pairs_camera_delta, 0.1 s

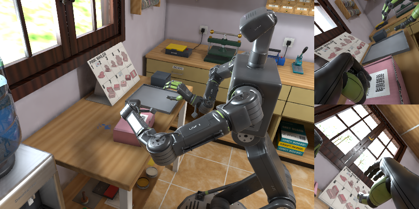R 55 -66 1393, -87 0 50, -29 -81 -51, 45, tips 14 17 124, 21 77 125, 4 77 125, -13 78 122, -27 79 109. L -99 50 1313, 4 54 84, 2 84 -54, 0, tips 21 -44 80, 17 -49 125, 6 -44 74, -10 -40 66, -22 -39 60. Base. Camera 1644, 5 -85 -52

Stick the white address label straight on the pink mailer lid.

R: position x=+0 y=+0 z=+0 rotation rx=+0.1 ry=+0.0 rz=+0.0 grip=+1 thumb thumb_x=+0 thumb_y=+0 thumb_z=+0 index index_x=+0 index_y=+0 index_z=+0 middle middle_x=+0 middle_y=+0 middle_z=+0 ring ring_x=+0 ring_y=+0 ring_z=+0 little little_x=+0 little_y=-1 little_z=+0 | L: position x=+16 y=+3 z=-3 rotation rx=+0.0 ry=+0.1 rz=+0.0 thumb thumb_x=+0 thumb_y=+0 thumb_z=+0 index index_x=+0 index_y=+1 index_z=+0 middle middle_x=+0 middle_y=+0 middle_z=+0 ring ring_x=+0 ring_y=+0 ring_z=+0 little little_x=+0 little_y=+0 little_z=+1 | base forward=+0 left=+0 turn_left=+0.0
